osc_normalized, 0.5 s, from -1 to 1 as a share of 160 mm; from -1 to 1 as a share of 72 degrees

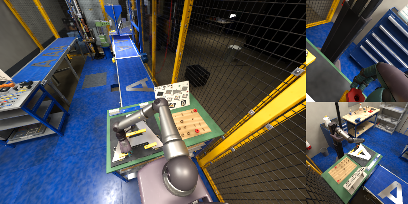R 343 223 88, 0 -1 -100, -98 -18 0, 33, tips 9 22 124, 25 68 125, 6 72 125, -10 43 56, -22 42 51. Base. Camera 21 131 946, 66 -20 -72, -29 -96 0

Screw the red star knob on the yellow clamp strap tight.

[-0.001, -0.006, 0.001, -0.001, -0.001, -0.013, 0.82, -0.019, -0.013, 0.012, 0.001, 0.002, -0.003, 0.000, -0.008, -0.012, 0.000, 0.000, 0.000, 0.000, 0.000, 0.000, 0.000, 0.000, 0.000]
